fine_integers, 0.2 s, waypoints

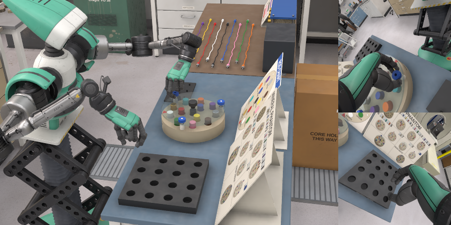R 434 -343 180, 0 0 -100, 100 1 0, 31, tips 15 24 124, 23 70 125, 6 70 125, -10 40 66, -22 39 59. L 480 133 97, 1 0 -100, 45 89 0, 24, tips 16 -26 125, 24 -65 126, 6 -66 125, -10 -42 60, -22 -40 55. Base. Camera 849 -1540 1039, -20 83 -52, 98 20 -5
43360,-34255,18048,22043,22357,-61,3055,1482,2418,12403,2342,6952,12495,603,6996,12510,-997,4021,6581,-2170,3909,5917,48042,13341,9726,7240,30527,63,2432,1565,-2610,12483,2408,-6529,12597,578,-6554,12543,-975,-4178,6002,-2158,-4042,5491,0,0,0

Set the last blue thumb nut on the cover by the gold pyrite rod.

43286,-34204,18117,22036,22349,-53,3019,1507,2445,12407,2437,6971,12495,599,6977,12511,-1002,4031,6581,-2152,3905,5915,47951,13413,9757,-635,31381,78,2820,1565,-2410,12483,2410,-6757,12602,576,-6775,12547,-979,-4187,5975,-2131,-4045,5500,-10,-21,-5
